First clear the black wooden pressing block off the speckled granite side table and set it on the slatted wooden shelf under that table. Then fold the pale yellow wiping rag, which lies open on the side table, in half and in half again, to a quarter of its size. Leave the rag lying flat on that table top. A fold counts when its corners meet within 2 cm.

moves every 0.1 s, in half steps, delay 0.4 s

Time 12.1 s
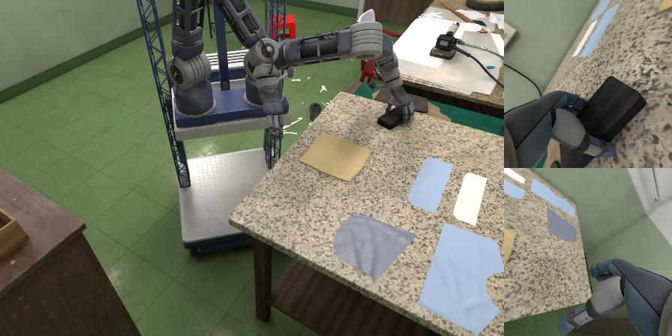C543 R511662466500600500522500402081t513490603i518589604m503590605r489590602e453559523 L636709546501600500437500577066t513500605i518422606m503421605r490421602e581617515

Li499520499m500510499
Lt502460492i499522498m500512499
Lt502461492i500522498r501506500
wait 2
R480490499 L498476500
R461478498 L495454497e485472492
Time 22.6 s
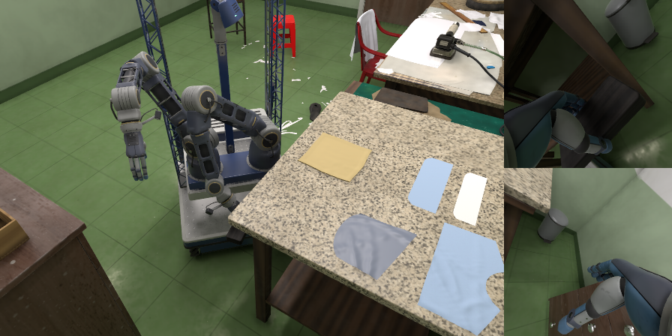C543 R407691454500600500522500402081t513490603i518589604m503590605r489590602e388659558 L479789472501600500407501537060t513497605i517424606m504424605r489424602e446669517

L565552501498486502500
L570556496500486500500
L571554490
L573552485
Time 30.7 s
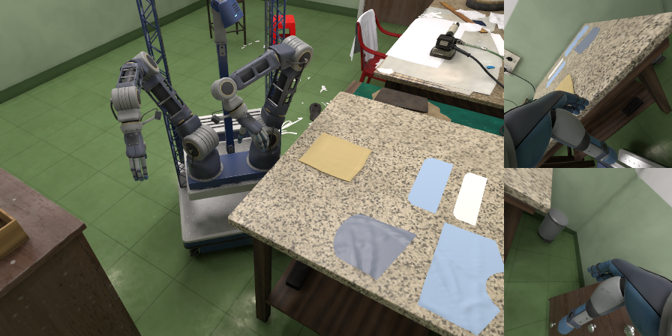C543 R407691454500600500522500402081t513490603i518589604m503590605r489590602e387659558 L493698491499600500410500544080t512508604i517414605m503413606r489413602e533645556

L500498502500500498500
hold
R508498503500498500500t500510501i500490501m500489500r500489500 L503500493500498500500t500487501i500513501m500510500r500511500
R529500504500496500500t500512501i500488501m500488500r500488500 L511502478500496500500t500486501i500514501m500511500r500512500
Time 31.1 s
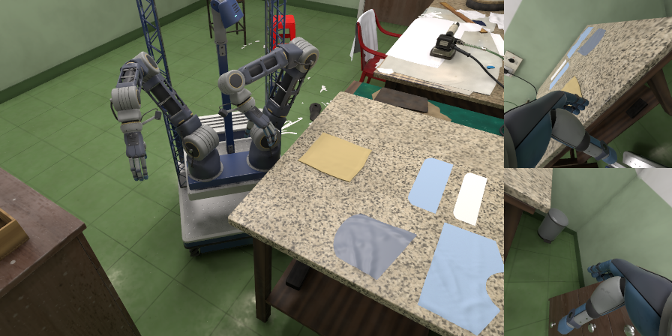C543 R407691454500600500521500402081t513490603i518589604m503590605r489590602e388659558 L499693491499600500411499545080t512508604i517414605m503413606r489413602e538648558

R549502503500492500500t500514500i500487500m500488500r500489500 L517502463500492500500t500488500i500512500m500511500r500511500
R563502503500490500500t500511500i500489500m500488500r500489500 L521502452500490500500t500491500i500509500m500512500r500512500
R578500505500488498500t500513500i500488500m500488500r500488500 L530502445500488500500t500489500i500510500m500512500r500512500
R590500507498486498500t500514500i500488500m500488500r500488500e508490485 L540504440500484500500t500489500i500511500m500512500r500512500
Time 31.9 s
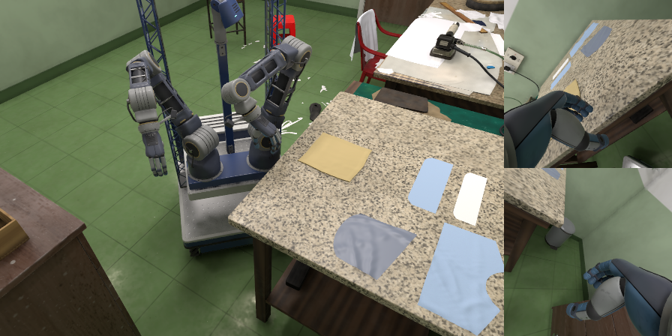C543 R424692455500600500530500405044t513511605i518567605m503568605r490569602e390657557 L505694478500600501407499536041t512488605i517435606m503433606r489434602e532645555

R600502507498484498500t500506499i500496499m500498500 L580504464500500498500t500499500m500501500e489498492
R600502507500484498500t502521494i500488497m500495498 L583504474500508500500e508502501
R600502505500482498500t500498500i500501500m500499500 L586504483498512500500e525506508
R600502505500482498500 L588502493498512500500e534508513
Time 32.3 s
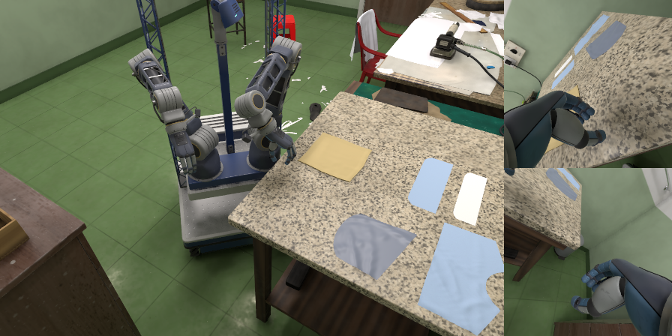C543 R446692456500600499542499409028t513520604i518560605m503562605r490561602e394653551 L519696465499600500403499525028t512482604i517441605m503440605r489440602e523642550

R600502507500484498500t499488503m500502501 L589502499500512500500e539510517
R600502507498484498500 L589502503500512498500e543512516
R600502505498484498500 L586504510498510498500
R600502505500484498500 L585504516498512500500
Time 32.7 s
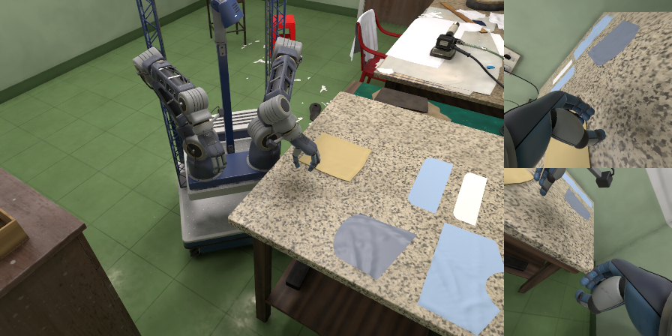C543 R469693458501600499554498416017t513527603i518556604m503558605r490560602e401648544 L538697459499600500405499531028t512481605i517441606m504440605r489440602e524643550

R600502507500484498500 L584506524500514500500
R600502507498484498500 L582506536500514498500
R598502506498484498500 L574508548498514498500
R598502506500484498500 L567508557497516496500
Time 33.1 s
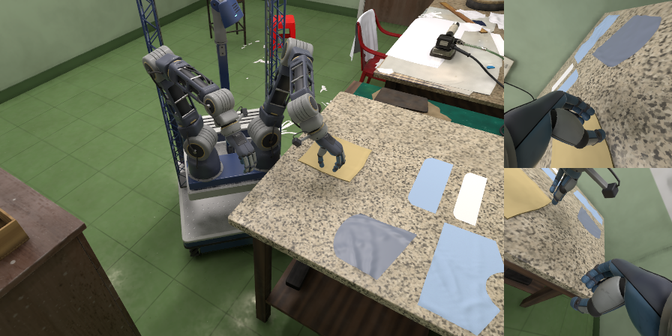C543 R491694459502600498564498423028t513519605i518560605m503560605r490560602e413644536 L558698460499600500408500539028t512481605i517441606m504440605r489440602e533645554

R598502508500482498500 L560508564497518496500
R600502507498482498500 L551510569498518498500
R600502505498484498500 L545510570500516498500
R600502505498484498500 L540508565499514496500
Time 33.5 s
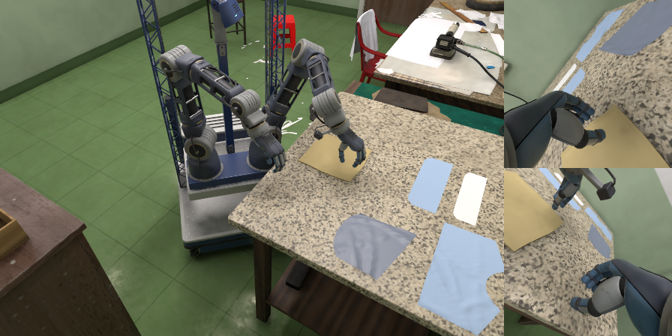C543 R514695460503600498573497432028t513519605i518560605m503560605r490560602e429641531 L575700469500600499413501549028t512481605i517441606m504440605r489440602e545651564

R598502506500484498500 L533506558497512496500
R598502508500484498500e588524491 L527504549498510498500
R594504506498484498500 L522504539500510500500
R584508506498484498500 L517504530500508500500
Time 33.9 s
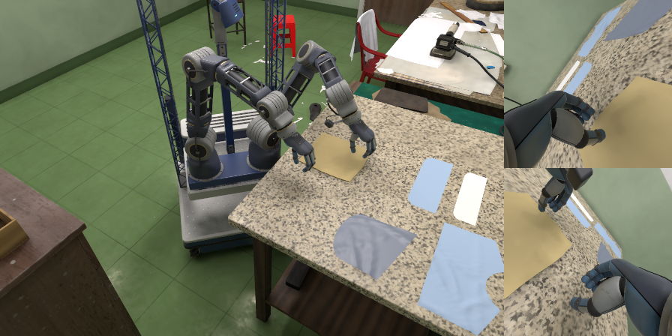C543 R537696461503600498581496442028t513519605i518560605m503560605r490560602e449641529 L587703484502600498420503560028t512481605i517441606m504440605r489440602e552661581

R569514504500490498500 L511502519
R555524504
R541528502
R529524502 L498498502
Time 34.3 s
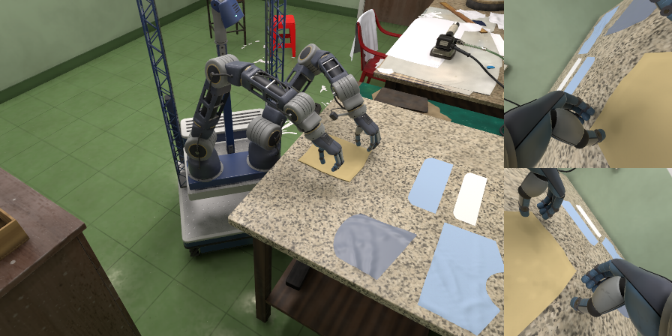C543 R558697463504600498588495453028t513519605i518560605m503560605r490560602e468646526 L593704494503600496426505567028t512481605i517441606m504440605r489440602e555670592

R516516502
R507508503
R500500502500498500500
hold
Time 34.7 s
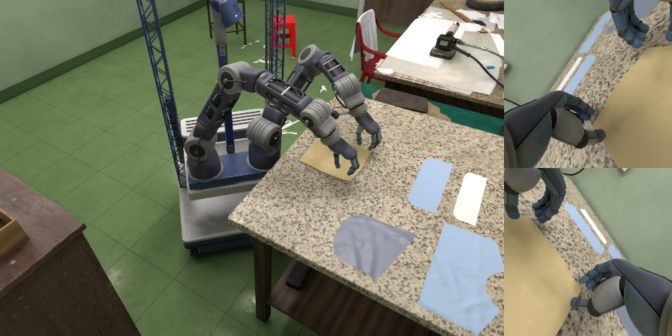C543 R570703463505600498589495455028t513519605i518560605m503560605r490560602e479651524 L594704495503600496426505567028t512481605i517441606m504440605r489440602e555671594

hold
R498498502
hold
R496498501 L498496500
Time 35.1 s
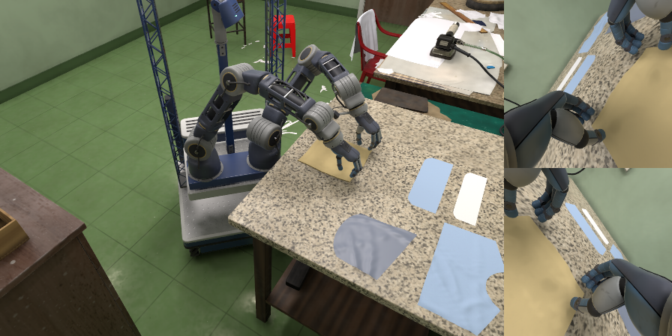C543 R572704463505600498590495456028t513519605i518560605m503560605r490560602e481653523 L594704495503600496426505567028t512481605i517441606m504440605r489440602e555671594

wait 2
R498498502 L498498502
hold
L498500502
R498510500 L498512500
R498524498 L498524500500502500500
R500526498 L498524500
R500520500500502500500 L498518502
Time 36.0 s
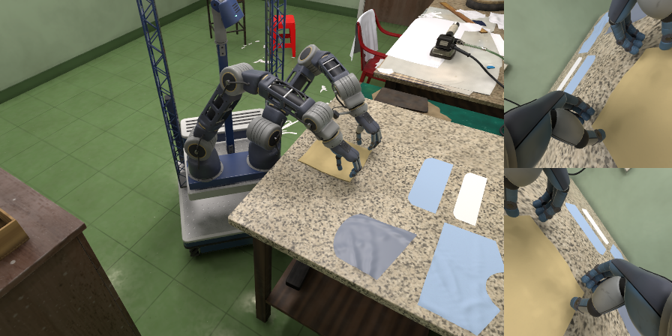C543 R571704463505600498590495456028t513519605i518560605m503560605r490560602e481652523 L593704495503600496426505567028t512481605i517441606m504440605r489440602e555671594

R498510502 L500510502
hold
hold
Rt500505500i500496500m500495500r500495500 Lt500495500i500506500m500505500r500505500
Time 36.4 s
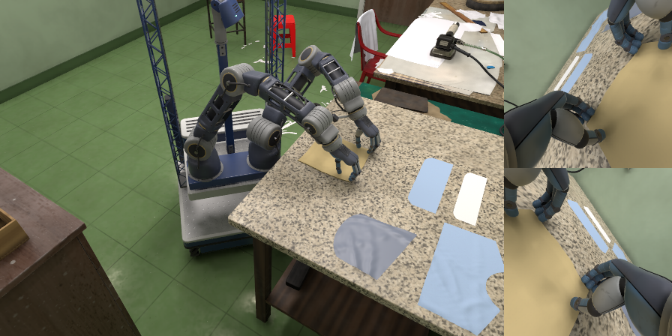C543 R571709463505600498590495456028t513519605i518560605m503560605r490560602e481653522 L593709495503600497427505568028t512481605i517441606m504440605r489440602e555672595

Lt500494500
Rt500505500i500496500m500495500r500494500 Li500507500m500505500r500506500
Rt500505500i500496500m500495500r500494500 Lt500495500i500507500m500505500r500506500
Ri500496500m500495500r500494500 Lt500495500i500507500m500505500r500506500
Rt500505500i500496500m500495500r500494500 Lt500494500i500508499m500506500r500506500
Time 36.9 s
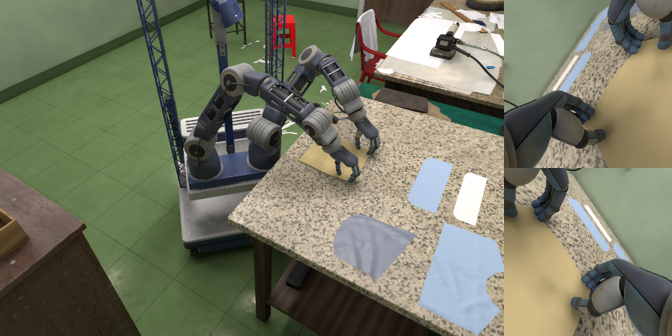C543 R571710463505600498589495455027t512520605i518559605m503559605r490559602e481653523 L593710495503600496427505568026t513481605i517442606m504442605r489441602e556672595

Rt501505500i500495500m500495500r500494500 Lt500494500i500508499m500506500r500506500
Rt501505500i500495500m500495500r500494500 L498504502t500494500i500507499m500506500r500506500
Rt500505500i500495500m500494500r500494500 Lt500493499i500507498m500506499r500506500
Rt500506500i500495500m500494500r500494499 L498502502t500496499m500506499r500506500
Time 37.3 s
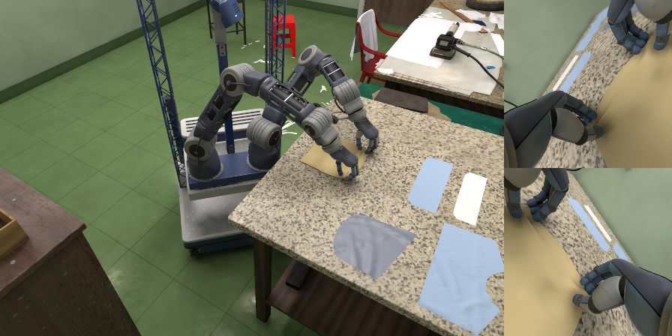C543 R571710463505600498589495455015t512525605i518554605m503552605r490551602e481653523 L593710495503600496427505568013t512475605i517450606m504448606r489449602e556673595

Rt500508499i500494500m500494499r500495499 Lt500497499i500502499m500506499r500505499
R498500500t500508499i500494499m500494499 Lm500506500
R498502500t500504499i500493498m500493499 Lt501491498i499504499m500502499
Ri500493498m500497499 Lt502476491i499513495m501506496
